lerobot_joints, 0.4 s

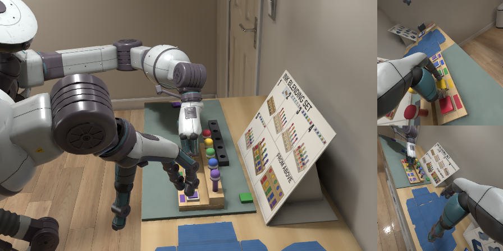R joints 88 112 -34 101 127 -74 -32, 499 -636 291, 0 0 -100, 87 50 0, 119, tips 21 -14 152, 30 130 154, 6 130 155. L joints 121 25 -81 99 102 -62 -26, 664 -152 54, -1 -3 -100, 12 99 -3, 14, tips 21 -32 153, 24 -80 154, 9 -54 87. Torso joints 280. Base. Camera 443 -1235 763, 18 86 -48, 98 -22 -3
{"right_j1.pos": 88.1, "right_j2.pos": 112.2, "right_j3.pos": -34.4, "right_j4.pos": 100.8, "right_j5.pos": 126.9, "right_j6.pos": -74.4, "right_j7.pos": -32.0, "right_grip.pos": 100, "right_thumb_x.pos": 21.3, "right_thumb_y.pos": -13.5, "right_thumb_z.pos": 151.9, "right_index_x.pos": 29.9, "right_index_y.pos": 129.6, "right_index_z.pos": 153.6, "right_middle_x.pos": 5.8, "right_middle_y.pos": 130.3, "right_middle_z.pos": 154.5, "left_j1.pos": 120.8, "left_j2.pos": 24.6, "left_j3.pos": -81.4, "left_j4.pos": 99.4, "left_j5.pos": 102.2, "left_j6.pos": -61.8, "left_j7.pos": -25.9, "left_grip.pos": 12, "left_thumb_x.pos": 21.1, "left_thumb_y.pos": -32.4, "left_thumb_z.pos": 152.9, "left_index_x.pos": 24.1, "left_index_y.pos": -80.5, "left_index_z.pos": 154.4, "left_middle_x.pos": 8.5, "left_middle_y.pos": -54.1, "left_middle_z.pos": 86.9, "t1.pos": 280.2, "forward.pos": 0.0, "left.pos": 0.0, "turn_left.pos": 0.0}

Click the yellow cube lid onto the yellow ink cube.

{"right_j1.pos": 88.0, "right_j2.pos": 112.1, "right_j3.pos": -34.5, "right_j4.pos": 100.7, "right_j5.pos": 126.8, "right_j6.pos": -74.4, "right_j7.pos": -32.0, "right_grip.pos": 100, "right_thumb_x.pos": 21.3, "right_thumb_y.pos": -13.4, "right_thumb_z.pos": 152.0, "right_index_x.pos": 30.0, "right_index_y.pos": 129.5, "right_index_z.pos": 153.6, "right_middle_x.pos": 5.7, "right_middle_y.pos": 130.2, "right_middle_z.pos": 154.5, "left_j1.pos": 120.9, "left_j2.pos": 24.6, "left_j3.pos": -82.4, "left_j4.pos": 99.2, "left_j5.pos": 102.5, "left_j6.pos": -61.0, "left_j7.pos": -26.3, "left_grip.pos": 0, "left_thumb_x.pos": 24.0, "left_thumb_y.pos": -59.8, "left_thumb_z.pos": 144.1, "left_index_x.pos": 28.2, "left_index_y.pos": -53.7, "left_index_z.pos": 145.3, "left_middle_x.pos": 8.5, "left_middle_y.pos": -54.2, "left_middle_z.pos": 80.4, "t1.pos": 280.7, "forward.pos": 0.0, "left.pos": 0.1, "turn_left.pos": 0.0}
